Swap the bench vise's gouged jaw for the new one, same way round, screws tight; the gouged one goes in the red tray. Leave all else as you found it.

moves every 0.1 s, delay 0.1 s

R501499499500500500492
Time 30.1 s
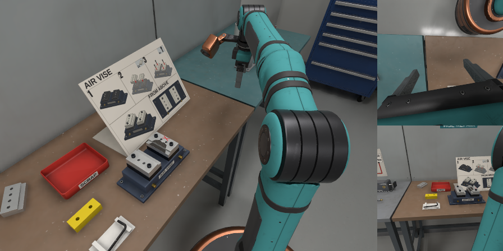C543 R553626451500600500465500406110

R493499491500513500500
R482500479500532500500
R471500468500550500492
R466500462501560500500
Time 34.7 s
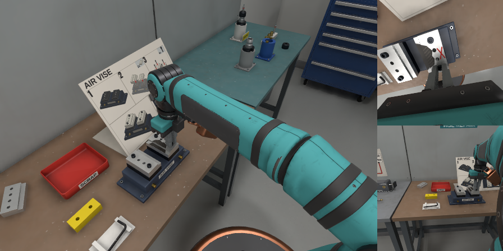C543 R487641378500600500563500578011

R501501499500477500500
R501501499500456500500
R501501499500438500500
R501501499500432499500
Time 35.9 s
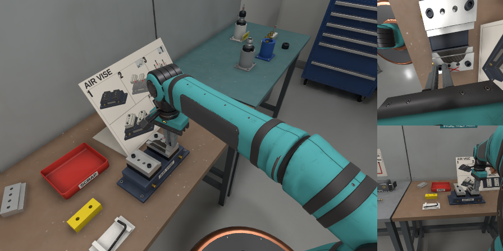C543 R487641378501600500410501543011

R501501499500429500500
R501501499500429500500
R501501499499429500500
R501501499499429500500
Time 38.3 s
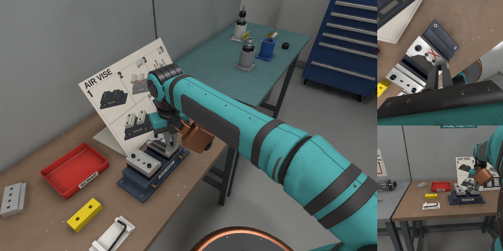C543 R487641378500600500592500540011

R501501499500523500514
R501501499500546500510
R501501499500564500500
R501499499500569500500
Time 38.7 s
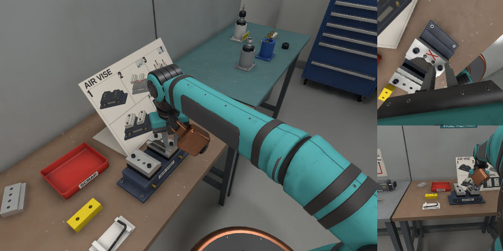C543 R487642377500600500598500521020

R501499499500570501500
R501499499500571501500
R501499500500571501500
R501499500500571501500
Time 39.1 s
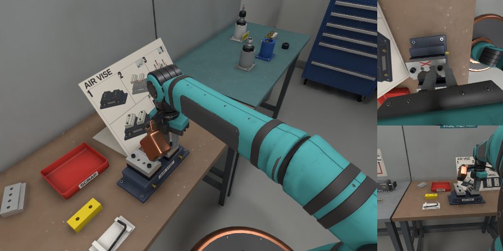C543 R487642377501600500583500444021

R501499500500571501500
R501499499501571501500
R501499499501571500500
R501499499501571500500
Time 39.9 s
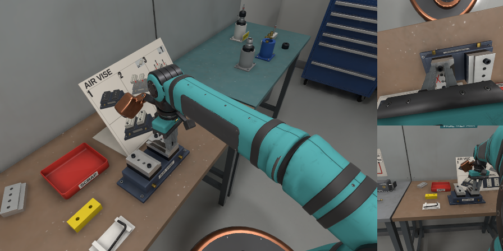C543 R487642377500600499439500421021

R500499500501571500500
R500499500501571500500
R501499499500571500500
R501499499500571500500
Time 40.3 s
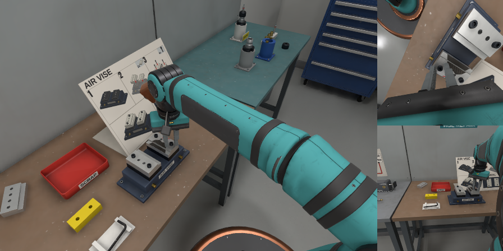C543 R487642378500600500400500491021

R501499499500571500500
R501499499500570499500
R501499499500570499500
R501499500500570499500
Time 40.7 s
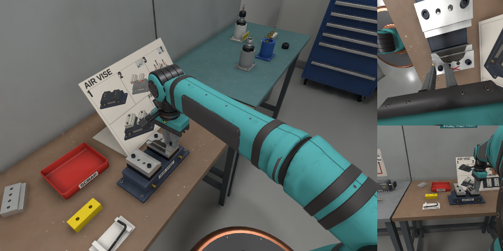C543 R487642377499600500419500558021

R501499500500571500500
R501499500500571500479
R501499499500543500500
R501499499500498500500
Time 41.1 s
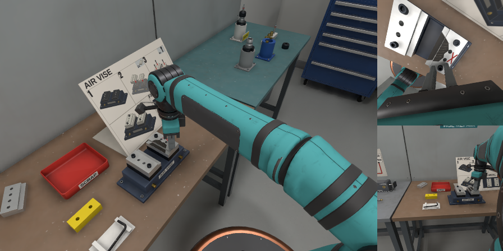C543 R487642378500600500497500600012

R501499499500458499500
R501499499500436499500
R501499499500430499500
R501499499500429500500
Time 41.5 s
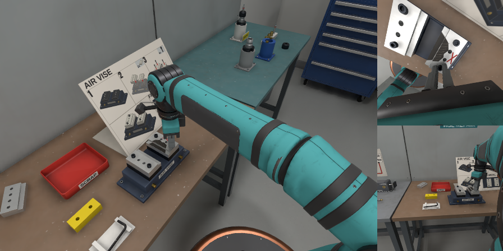C543 R487642378500600500477500597012

R501499499499429500500
R501499498499428500500
R501499498499428500500
R501499498500428500500
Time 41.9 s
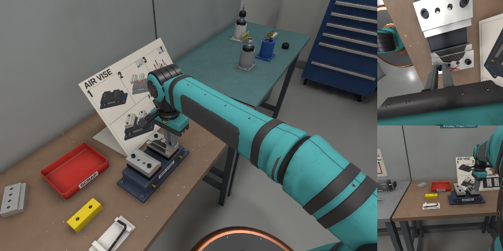C543 R487642378501600500413500550012

R501499498500429500500
R501499498499429500500
R501499498499429500500
R501499498499428500500
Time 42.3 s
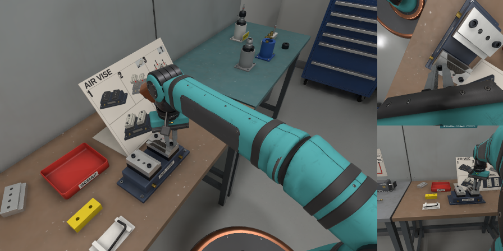C543 R487642378500600501404501471012

R502499498499428500500
R502499498499428500500
R502499498499429500500
R502499499499429499500
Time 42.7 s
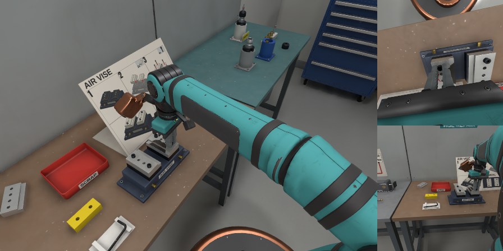C543 R486642378500600501456501410012

R502499499499429499500
R502499499499428499500
R502499499499428499500
R502499499499428499500
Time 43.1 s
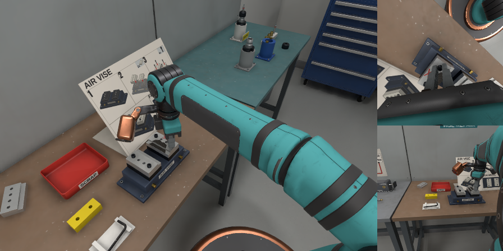C543 R486642377499600501535501406012

R502499499500429499500
R502499499500429499500
R502499499500429499500
R502499499500429499500
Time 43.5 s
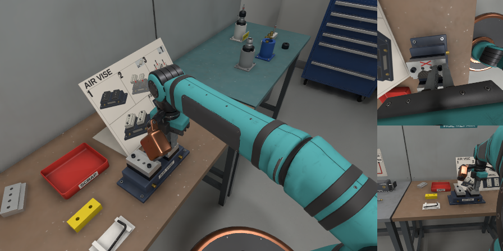C543 R487641377499600500592501462012

R501499500500435499500
R501499500500456499500
hold
hold
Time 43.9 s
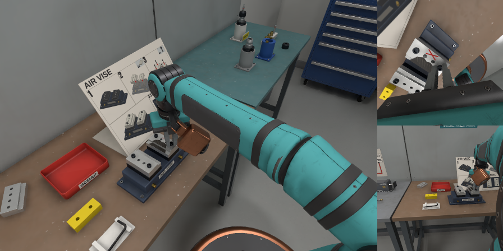C543 R487641377499600500596501529012

hold
hold
R501499500501522500514
R501499500501545500509
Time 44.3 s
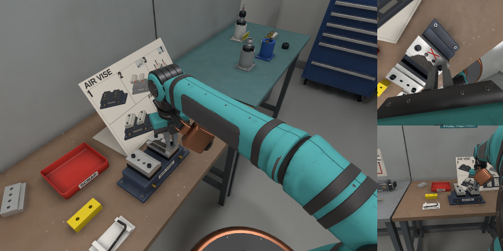C543 R487641377500600500592500539012

R501499499500564500500
R501499499500570500500
R501499499500571500500
R501499500500571500500
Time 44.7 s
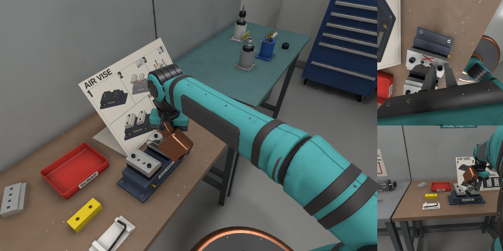C543 R487641377500600500598500481021

R501499499500571501500
R501499500500571501500
R501499499501570501500
R501499499501570500500
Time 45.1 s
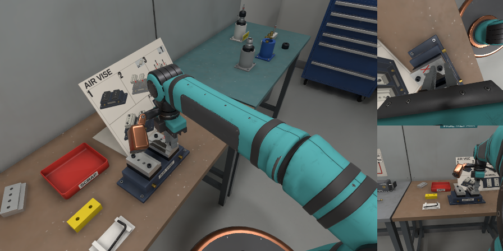C543 R487641377500600500553500415021

R501499499501570500500
R501499499500571501500
R501499500500571501500
R501499500501571501500
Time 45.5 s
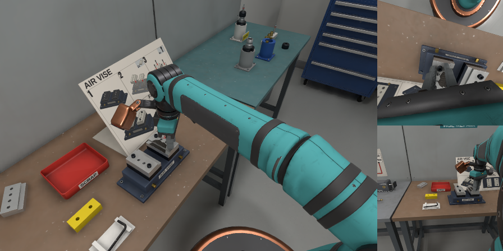C543 R487641377501600500475500403021

R500499500501571500500
R500499499501571500500
R500499499500571500500
R501499499500570500500
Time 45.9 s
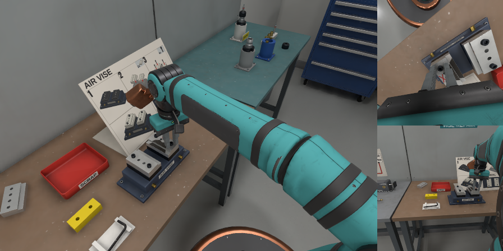C543 R487641378500600500412500452021

R501499499500570500500
R501499499500570499500
R501499499500571499500
R501499500500571499500
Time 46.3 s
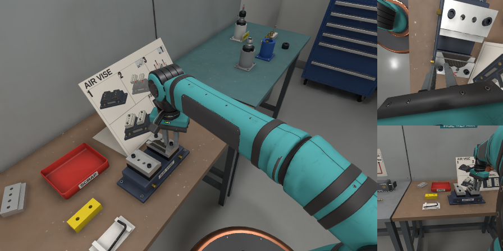C543 R487641377500600500405500531021

R501499500501571500500
R501499500501571500500
R501499499500571500500
R500499499499570500479
